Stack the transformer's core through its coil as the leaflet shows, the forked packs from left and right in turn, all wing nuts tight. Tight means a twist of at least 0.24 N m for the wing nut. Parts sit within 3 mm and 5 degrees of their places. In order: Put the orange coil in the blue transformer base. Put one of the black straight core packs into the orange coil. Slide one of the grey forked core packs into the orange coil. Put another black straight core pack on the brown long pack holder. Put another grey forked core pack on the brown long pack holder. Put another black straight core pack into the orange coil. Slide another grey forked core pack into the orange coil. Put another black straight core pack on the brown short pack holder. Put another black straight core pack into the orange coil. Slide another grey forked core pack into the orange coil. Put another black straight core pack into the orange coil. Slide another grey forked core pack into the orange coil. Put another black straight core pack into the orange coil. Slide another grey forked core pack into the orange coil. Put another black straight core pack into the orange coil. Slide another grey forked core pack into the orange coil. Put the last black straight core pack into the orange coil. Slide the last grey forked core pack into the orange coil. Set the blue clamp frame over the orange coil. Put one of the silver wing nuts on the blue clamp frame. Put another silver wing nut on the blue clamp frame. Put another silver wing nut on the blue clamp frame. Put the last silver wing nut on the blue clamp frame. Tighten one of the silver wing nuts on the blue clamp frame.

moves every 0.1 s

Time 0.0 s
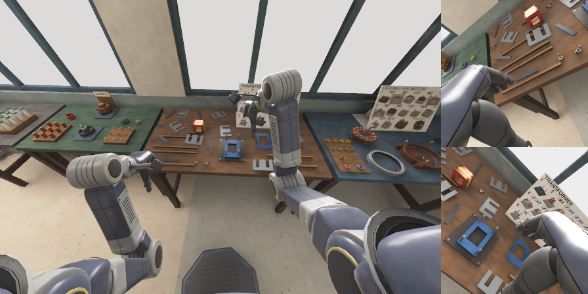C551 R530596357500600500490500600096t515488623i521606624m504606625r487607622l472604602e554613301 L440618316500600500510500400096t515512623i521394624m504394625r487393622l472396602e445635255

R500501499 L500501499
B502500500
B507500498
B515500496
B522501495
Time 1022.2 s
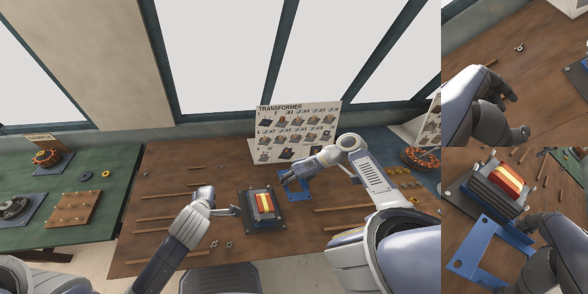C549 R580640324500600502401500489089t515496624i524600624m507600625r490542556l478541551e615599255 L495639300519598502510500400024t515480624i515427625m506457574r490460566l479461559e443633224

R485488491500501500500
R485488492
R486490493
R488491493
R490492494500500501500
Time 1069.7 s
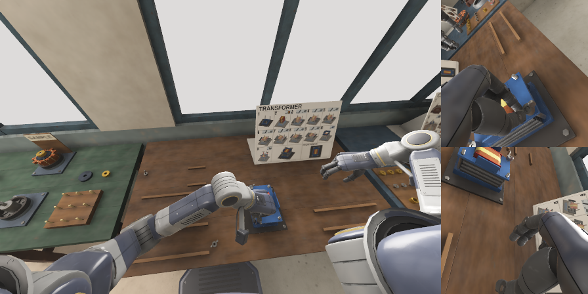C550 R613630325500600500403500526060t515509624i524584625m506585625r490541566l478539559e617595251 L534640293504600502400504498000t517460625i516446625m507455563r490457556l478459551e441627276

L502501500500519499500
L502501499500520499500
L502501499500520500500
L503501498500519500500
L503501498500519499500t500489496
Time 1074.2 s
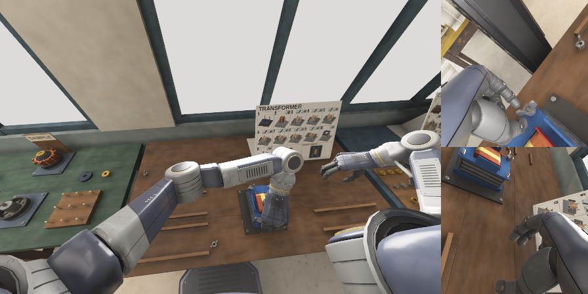C549 R614628322500600500403500525060t515509624i524584625m506585625r490541566l478539559e619594248 L539638286501600495528505596007t515469624i516438625m506457574r490459564l478460558e476592298

L499498499
L499495499r500501501e500493504
L498493499e499490506
L497491499500499500500e497491506
L494491498500496500500e492494506
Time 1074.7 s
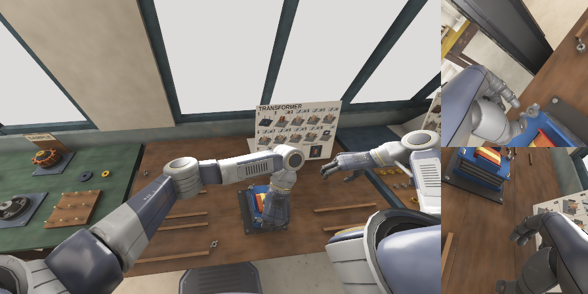C550 R613630324500600500403500526060t515509624i524584625m506585625r490541566l478539559e617596251 L537636288501600495527505596007t515469624i516438625m506457574r490460566l479460559e474591303

L491491496500494500500e486496507
L486494495500492500500e480498508
L483497494500490500500e475503507
L480500493500487500500e470510504
L478501492500485501500e467514501
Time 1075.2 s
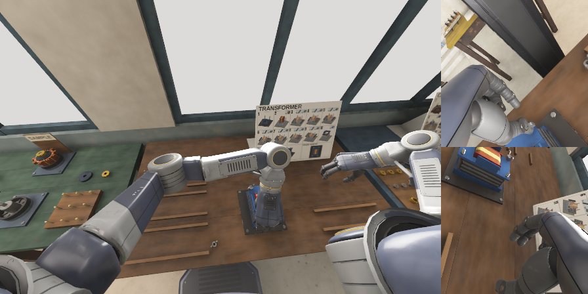C550 R613631324500600500403500526060t515509624i524584625m506585625r490541566l478539559e617596251 L530634286502600495510504599007t515469624i516438625m506457574r490460566l479460559e461593306

L477502492499485501500e466514499
L477502492499485500500
L478504491500485500500
L478506491500486500500
L479508492500486501500
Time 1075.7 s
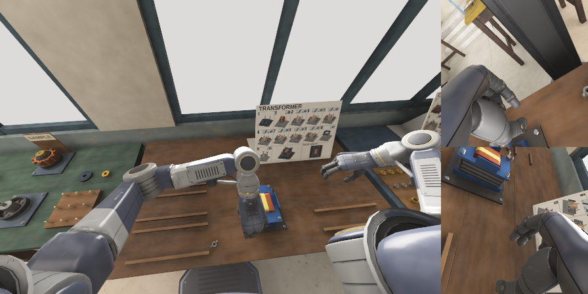C550 R613630324500600500403500526060t515509624i524584625m506585625r490541566l478539559e617595251 L518635282503600496482505598007t515469624i516438625m506457574r490460566l479460559e442602303

L480510494500486501500
L480513494500487500500
L480516494500488500500
L480518493500488501500e472513479
L480518493500488501500e473512477
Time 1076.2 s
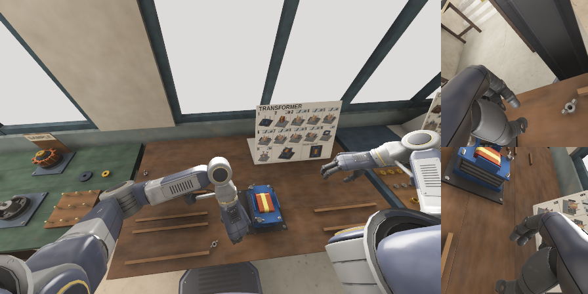C550 R613630324500600500403500526060t515509624i524584625m506585625r490541566l478539559e617595251 L507642279503600496458505590007t515469624i516438625m506457574r490460566l479460559e426611293

L481518493500488500500e474513474
L481518494500489500500
L483516495500490500500
L486514495500492500500
L490510496500494500500
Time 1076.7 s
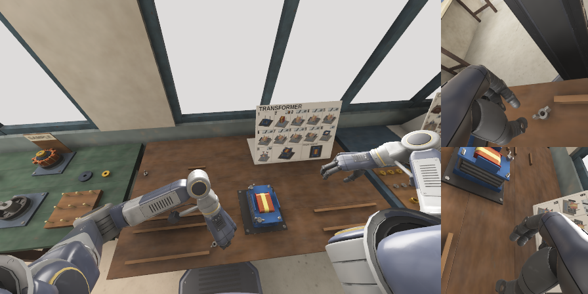C550 R613630325500600500403500526060t515509624i524584625m506585625r490541566l478539559e617595251 L498651276503600497440505580007t515469624i516438625m506457574r490460566l479460559e413617278

L493507497500496501500
L496504498500498501500
L498502499500499500500
hold
hold
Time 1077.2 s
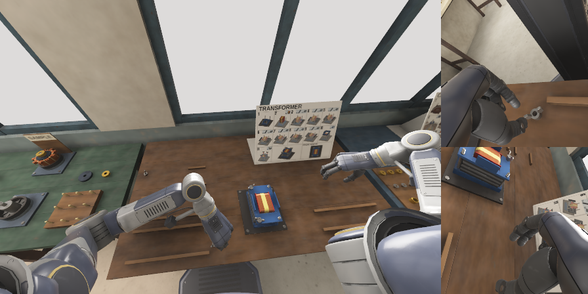C550 R613630325500600500403500526060t515509624i524584625m506585625r490541566l478539559e617595251 L497653276503600496437505577007t515469624i516438625m506457574r490460566l479460559e411618275

L499503499
L499506499
L499508499
L499510498
L499511498
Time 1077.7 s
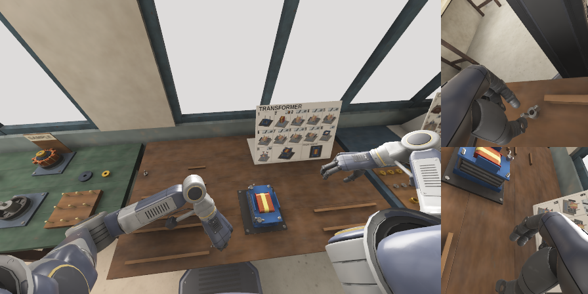C550 R613630325500600500403500526060t515509624i524584625m506585625r490541566l478539559e617595251 L496656276503600496437505577007t515469624i516438625m506457574r490460566l479460559e411619273

L499511499
L499508500
L499506500
hold
hold
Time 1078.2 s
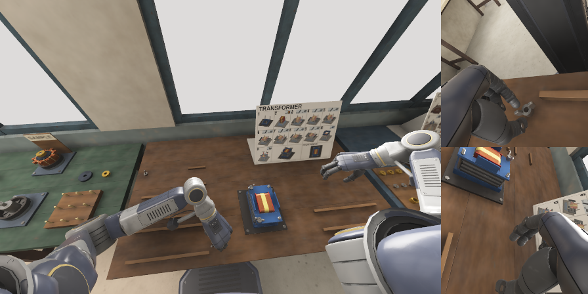C550 R613630325500600500403500526060t515509624i524584625m506585625r490541566l478539559e617595251 L496659276503600496437505577007t515469624i516438625m506457574r490460566l479460559e411620272

hold
Lt500495500i500504500
hold
Li501505500
Lt500496500i501505500
Lt500496500i501505500
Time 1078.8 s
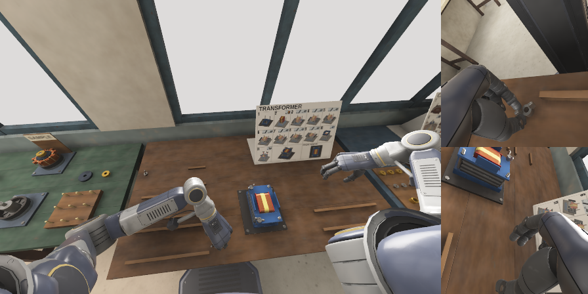C550 R613630325500600500403500526060t515509624i524584625m506585625r490541566l478539559e617595251 L496659276503600496437505577000t515464624i516443626m506457574r490460566l479460559e411620272

Li500505500
Lt499496500i500505500
Lt500497499i500504499
Lt501493497i502507496m500500497r500500498l500500499
Lt502490496i502509496r500500497l500500497
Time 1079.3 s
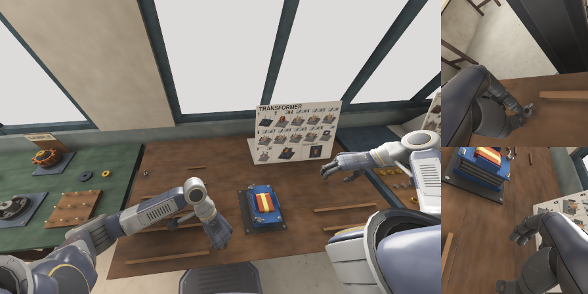C550 R613630325500600500403500526060t515509624i524584625m506585625r490541566l478539559e617595251 L496659276503600496437505577000t515463625i516447626m506457574r490460565l479460559e411620272

Lt501491497i501506497m500500497
Lt500493498i500506498m500500497r500500497
Lt500495499i500505499m500500497r500500497l500500498
Lm500500497r500499498l500499498
Lt501495499i501506498
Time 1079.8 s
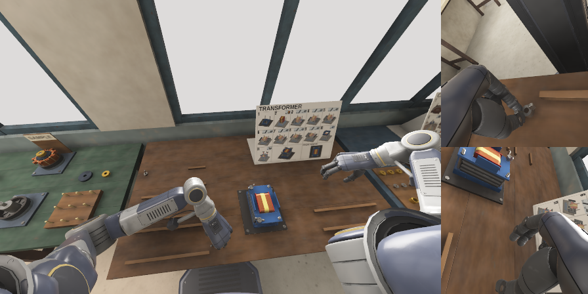C550 R613630325500600500403500526060t515509624i524584625m506585625r490541566l478539559e617595251 L496659276503600496437505577000t515461624i516446626m506457569r490460561l479460555e411620272

Lr500499499
hold
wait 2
Lt501494498i501506498
hold
Lm500499499
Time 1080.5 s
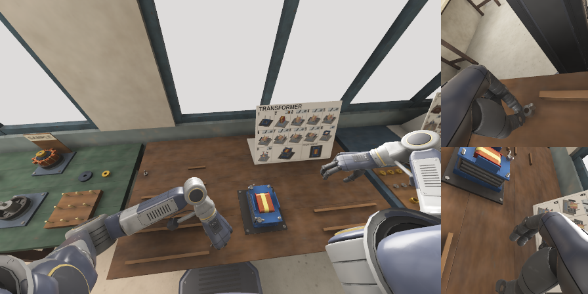C550 R613630325500600500403500526060t515509624i524584625m506585625r490541566l478539559e617595251 L496659276503600496437505577000t515461624i516446626m506457568r490459560l478459554e411620272

Li501507498
hold
hold
Lt502491498i502509497m500500499r500499499l500500499
Lm500500498r500499498l500499498
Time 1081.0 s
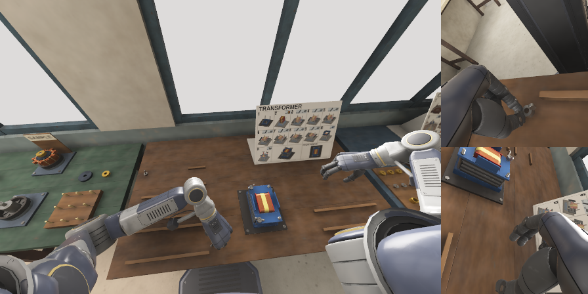C550 R613630325500600500403500526060t515509624i524584625m506585625r490541566l478539559e617595251 L496659276503600496437505577000t515461624i517447626m506456566r490458559l478459554e411620272

Lt502491497m500500497r500499498
Li501510497r500499498l500499498
hold
hold
L499499499
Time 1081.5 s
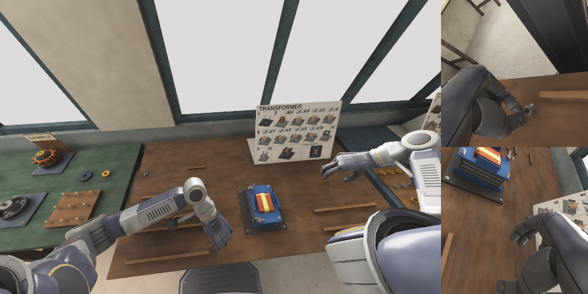C550 R613630325500600500403500526060t515509624i524584625m506585625r490541566l478539559e617595251 L496659276503600496437505577000t515462624i517448626m506456564r490457557l478458552e411620272

L500497499
L501494499500499500500
L501492499500498500500
L504489500500496500500
L508487501500493500500
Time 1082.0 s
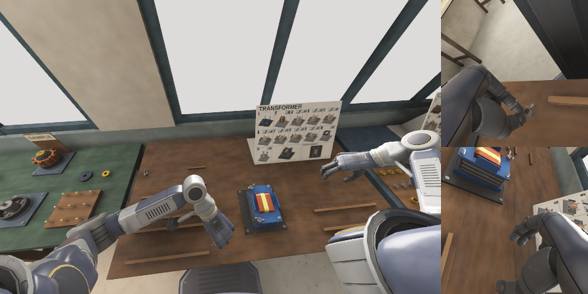C550 R613630325500600500403500526060t515509624i524584625m506585625r490541566l478539559e617595251 L498654276503600496433505574000t515462624i517448626m506456564r490457557l478458551e412619273

L511487501500491500500
L513488501500489499500
L515488501500487499500
L517487501501485500500
L517486501501485500500
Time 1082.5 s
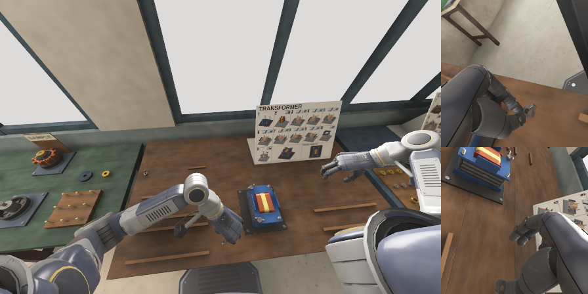C550 R613630325500600500403500526060t515509624i524584625m506585625r490541566l478539559e617595251 L507647277504600498417505556000t515462624i517448626m506456564r490457557l478458551e415621274

L517486502500485499500
L517486502500485499500
L517487502500485499500
L518489503501484499500
L519491503501484499500
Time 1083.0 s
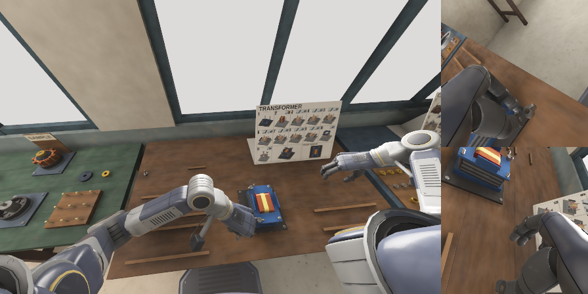C550 R613630325500600500403500526060t515509624i524584625m506585625r490541566l478539559e617595251 L517639279505600499405505530000t515462624i517448626m506456564r490457557l478458551e421623276

L520493504500485500500t502489496m500499499r500499499e515499511
L521493505500485500500t502490497i501508497e516498513
L521494505501484499500r500500499e518499510
L520495505501484499500t502489497i502509496
L520495505500484500500t502488496i502512495
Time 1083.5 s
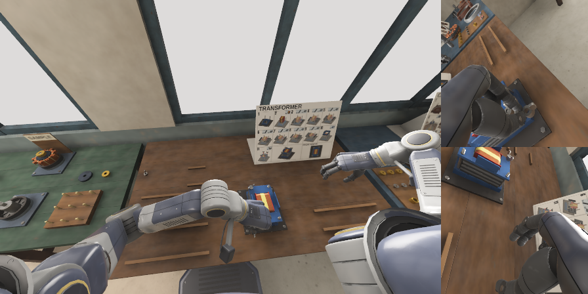C550 R613630325500600500403500526060t515509624i524584625m506585625r490541566l478539559e617595251 L529635282505600501400505500000t515461624i517447626m506455563r490457556l478458551e430622281

L521495505500484500500t502490497i502510496
L521496505501484499500
L519496506501484499500t502488496i502512496
L518497507501484499500t502487495i502514494
L517499507501484499500t501492497i501510496
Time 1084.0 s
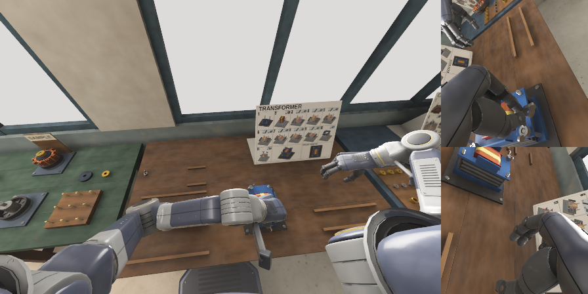C550 R613630325500600500403500526060t515509624i524584625m506585625r490541566l478539559e617595251 L540633287505600503405506470000t515461624i516447626m506455563r490457556l478458551e443621285

L516501508500484499500i502509497
L516502510500484499500
L515503510501484500500
L513504508501485500500
L510505506500487499500
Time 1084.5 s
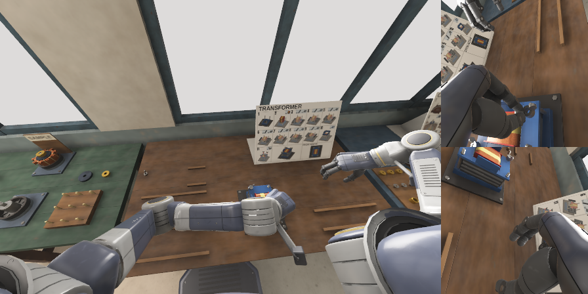C550 R613630325500600500403500526060t515509624i524584625m506585625r490541566l478539559e617595251 L549634292504600504418506444000t515461624i517447626m506455563r490457556l478458551e453620287

L508504506500489499500
L505504504501492500500
L502503502501495500500
L500502500500497500500
hold
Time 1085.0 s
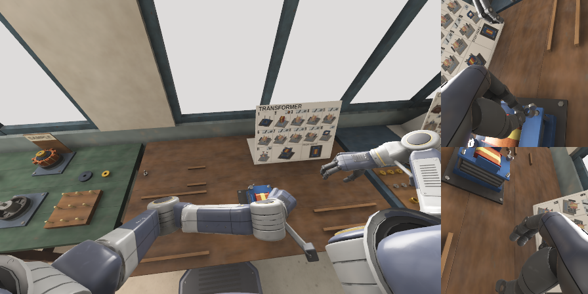C550 R613630325500600500403500526060t515509624i524584625m506585625r490541566l478539559e617595251 L551636294504600505425506435000t515461624i517447626m506455563r490457556l478458551e457619286

hold
hold
L500501499501500499500
L500502499e499498503
L500502499501500499500
L500502499
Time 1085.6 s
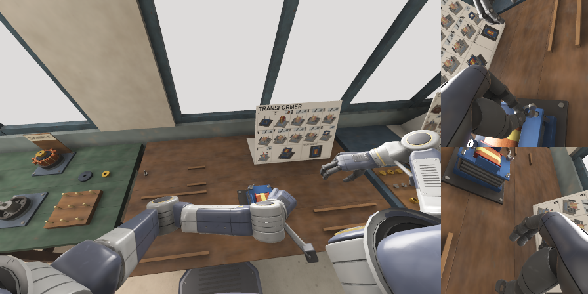C550 R613630325500600500403500526060t515509624i524584625m506585625r490541566l478539559e617595251 L551636294505600506425508435000t515461624i517447626m506455563r490457556l478458551e457619287

L500502498501500499500
L500502498
L500503499500500499500
hold
L499502499
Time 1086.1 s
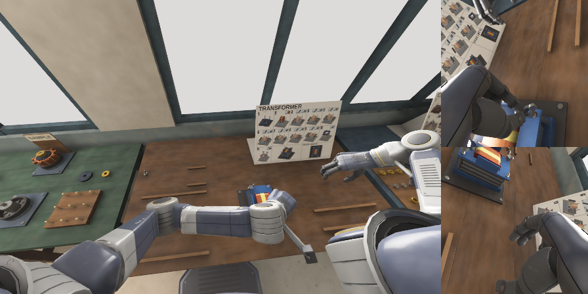C550 R613630325500600500403500526060t515509624i524584625m506585625r490541566l478539559e617595251 L552637294506600507425509435000t515461624i517447626m506455563r490457556l478458551e456620286

L499502499t503491498
L499503499
hold
L499502498
L499503499
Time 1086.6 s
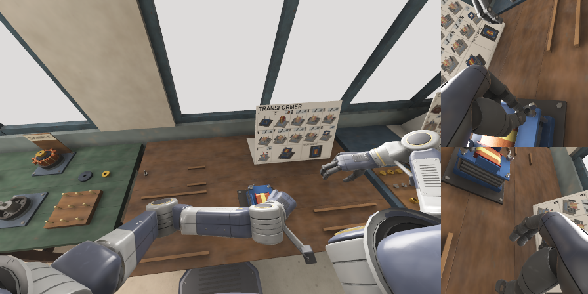C550 R613630325500600500403500526060t515509624i524584625m506585625r490541566l478539559e617595251 L552638294506600507425509435000t516461625i517447626m506455563r490457556l478458551e456620286

hold
L499502499
L499502499
L499502499
L499502499
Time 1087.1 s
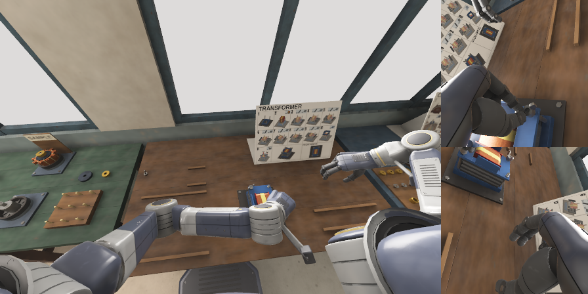C550 R613630325500600500403500526060t515509624i524584625m506585625r490541566l478539559e617595251 L551639294506600507425509435000t516461625i517447626m506455563r490457556l478458551e456621285

L499503499
hold
L500502499t502490497i501511496
L500501499t502488496i501513495
hold
hold
L499500499
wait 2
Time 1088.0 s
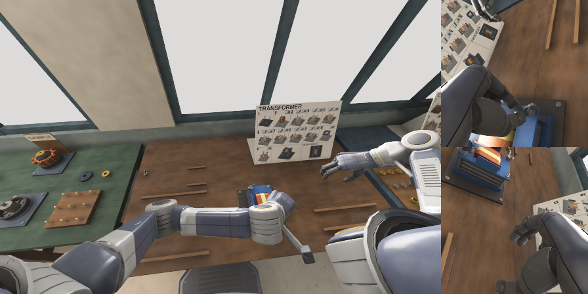C550 R613630325500600500403500526060t515509624i524584625m506585625r490541566l478539559e617595251 L552639294506600507425509435000t515461625i516447626m506455563r490457556l478458551e456621285

L500501499500508500500t502491497i501509497
L501501500500517500500
L501500501500520499500
L502501501500519499500t502488496i502511496
L503501500500519500500t502490497i502508497
